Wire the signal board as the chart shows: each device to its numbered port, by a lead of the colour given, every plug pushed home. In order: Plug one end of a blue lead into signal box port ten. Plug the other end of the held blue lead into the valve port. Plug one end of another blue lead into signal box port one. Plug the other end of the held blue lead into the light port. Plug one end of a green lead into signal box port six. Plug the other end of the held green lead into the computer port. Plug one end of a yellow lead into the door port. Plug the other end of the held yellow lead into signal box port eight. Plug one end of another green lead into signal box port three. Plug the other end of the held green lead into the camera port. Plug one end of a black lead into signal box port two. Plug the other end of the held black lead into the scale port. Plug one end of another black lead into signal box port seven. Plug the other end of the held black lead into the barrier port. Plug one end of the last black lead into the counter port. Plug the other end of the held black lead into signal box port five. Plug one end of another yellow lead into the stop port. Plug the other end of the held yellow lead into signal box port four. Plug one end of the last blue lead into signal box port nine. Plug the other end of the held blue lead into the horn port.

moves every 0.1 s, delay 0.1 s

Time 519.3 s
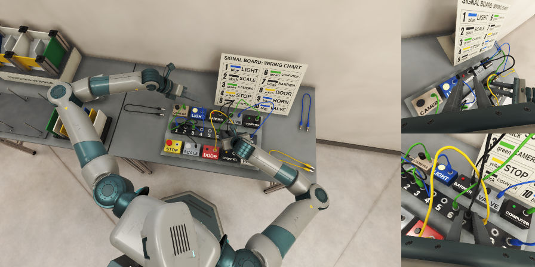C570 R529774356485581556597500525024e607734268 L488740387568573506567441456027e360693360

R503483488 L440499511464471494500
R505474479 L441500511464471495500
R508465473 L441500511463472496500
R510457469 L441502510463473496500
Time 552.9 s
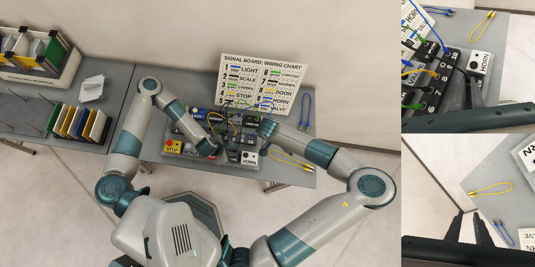C570 R601736319568573489462547580028e607652268 L537773329555583514525500403012e440706377

hold
R501503498501503499500 L499502500
R504508497503506498500 L498507500
R507514496506510496500 L498508500
R510519497509513495500 L498507500e500504499
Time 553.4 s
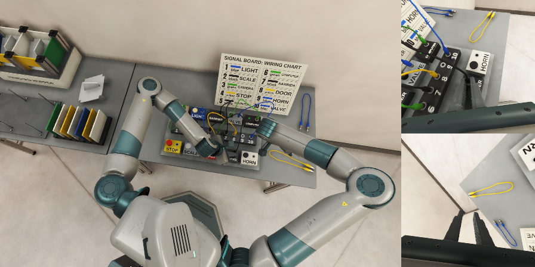C570 R602738319568572488466546582028e607653268 L537773329556582514525500403012e440706377

R513523497511515493500 L499505500e502498500
R514525497512517493500 L499502500500500502512
R515525495512518492500 L499501500
R514525495513518492500 L499497499
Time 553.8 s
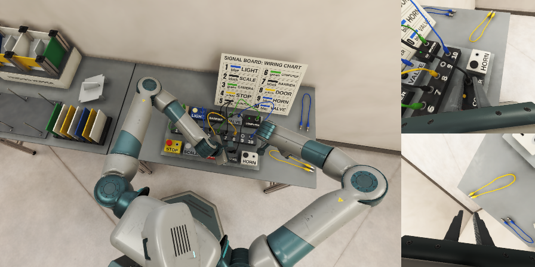C570 R606745318571569484483538591028e607659271 L537774329556582514525500403024e439706377

R513524494513518491500 L495489497
R513525494513517491500e499522512 L492481496
R513525495513517490500 L487469496
R513526496514517490500 L483459496
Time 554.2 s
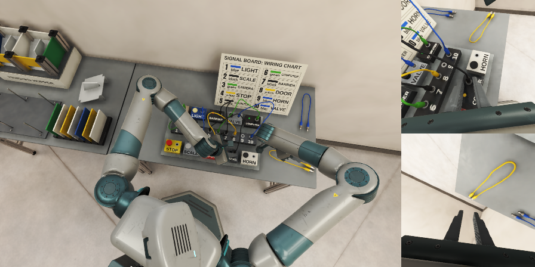C570 R611754316574564479506525597028e608666274 L536770328555582515525500403024e439704377

R512526496514516490500 L481449498
R512527496514516490500 L480445502
R512531495512513491500 L482443511
R511535495510511493500 L485443519
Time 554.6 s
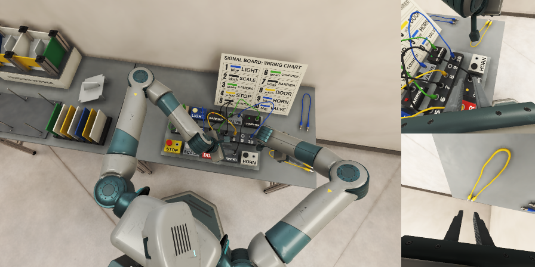C570 R615762315576560475526508596028e608673277 L530755329555582515525500403024e435692378

R510534496 L488444527
R508529497 L490446531e458462497
R505519497 L491449532e460466495
R502510498 L492452530e463471495
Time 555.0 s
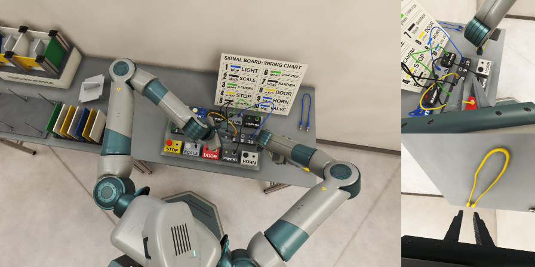C570 R618773314577558473533501594028e608682279 L526737337555582515525500403024e423678378

L493460524500500499500
L495469518
L497481511
hold
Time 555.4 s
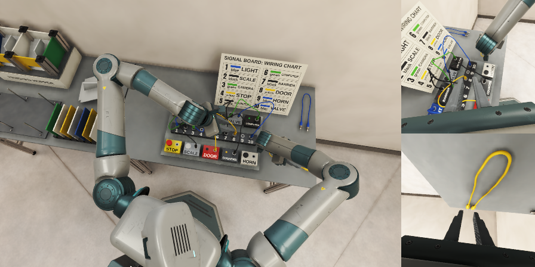C570 R619775314577558473533500594028e608684279 L524725345556582514525500403024e413670376

hold
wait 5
R500499498
hold
hold
